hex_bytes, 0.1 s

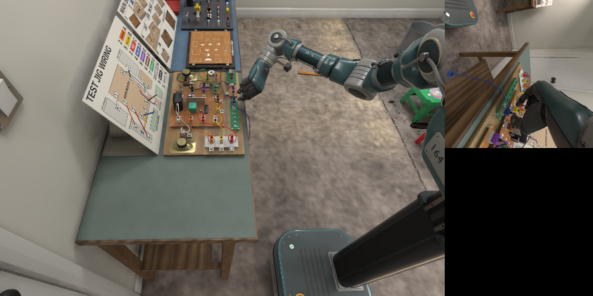R 79 699 731, -72 69 -2, 4 0 -100, 10, tips 15 29 124, 15 65 125, 6 44 74, -10 40 66, -21 39 60. Base. Camera 1550, 1 82 57, 100 -1 0

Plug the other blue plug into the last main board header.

8048037E17E98017EEE20800800800800800800800800800800800800800800800800800800
